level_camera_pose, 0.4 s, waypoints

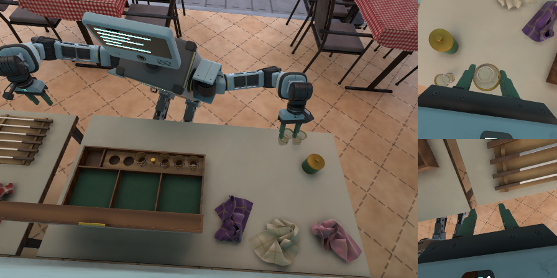R -700 819 641, 0 100 0, -100 0 5, 50. L 401 809 500, 3 91 -42, -100 0 -9, 52. Base. Camera 1022, 5 86 50, 100 -6 0
R325705410500600500400500505050 L600702375503591458400500491052 B500500500

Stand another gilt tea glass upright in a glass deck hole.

L562701368495591458401500512050
